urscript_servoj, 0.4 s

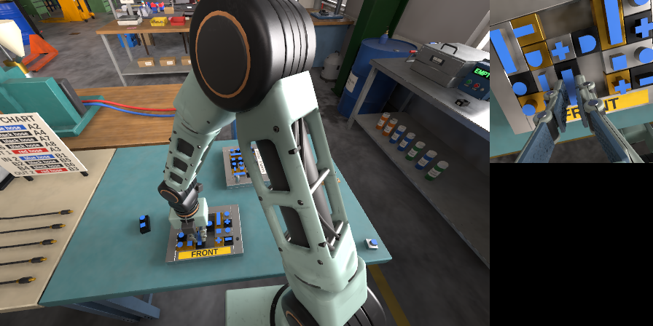R joints -28 28 19 129 -21 26 63, 288 259 59, 0 -1 -100, 3 -100 1, 12. Torso joints 415. Base. Camera 0 128 702, 69 -6 -72, -8 -100 0
servoj([-0.4912, 0.4967, 0.3363, 2.2491, -0.3716, 0.4545, 1.0946])
rq_move(232)
set_torso([0.415])
set_base([0.000, 0.000, 0.0000])

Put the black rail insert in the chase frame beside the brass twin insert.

servoj([-0.4892, 0.4945, 0.3380, 2.2489, -0.3696, 0.4569, 1.0923])
rq_move(204)
set_base([0.000, 0.000, -0.0001])
